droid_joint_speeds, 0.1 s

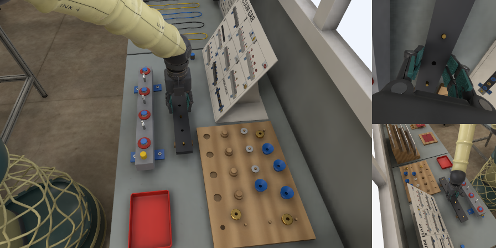R joints 136 15 17 102 -34 -42 -34, 759 -191 32, 0 0 -100, 89 -45 0, 52. Torso joints 529. Camera 485 -692 668, 31 52 -80, 84 -54 -3

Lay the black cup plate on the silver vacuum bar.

[0.27, 0.03, 0.05, 0.07, 0.09, -0.22, -0.02, 0.63, 0.000]
